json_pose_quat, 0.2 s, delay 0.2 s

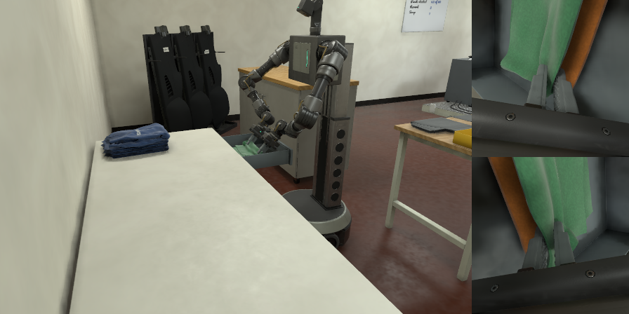R 433 -92 733, 67 11 -74, 74 3 67, 11. L 422 86 732, 67 -9 -74, -74 -3 -67, 10. Base. Camera 1075 1860 1446, -25 -90 -36, -96 28 -2
{"right": {"position": [0.433, -0.092, 0.733], "rotation": [0.222, 0.635, 0.682, 0.286], "gripper": 0.011}, "left": {"position": [0.422, 0.086, 0.732], "rotation": [0.222, -0.657, 0.661, -0.286], "gripper": 0.010}, "base": [0.000, 0.000, 0.000]}

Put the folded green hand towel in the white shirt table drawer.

{"right": {"position": [0.429, -0.093, 0.727], "rotation": [0.215, 0.638, 0.685, 0.280], "gripper": 0.006}, "left": {"position": [0.418, 0.087, 0.726], "rotation": [0.217, -0.659, 0.663, -0.280], "gripper": 0.006}}
